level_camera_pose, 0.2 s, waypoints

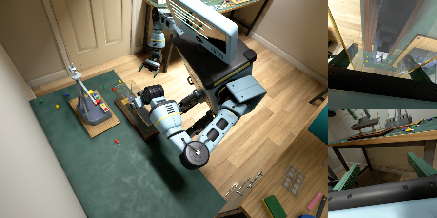R 29 908 982, -32 0 -95, -95 -1 32, 108. L -7 771 590, -30 88 36, -77 0 -64, 106. Base. Camera 889, 13 80 59, 99 -17 0
R507727496468500405405499532108 L498693397470588536423500436106 B500500500

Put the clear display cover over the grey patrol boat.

L498693397470588536423500436096
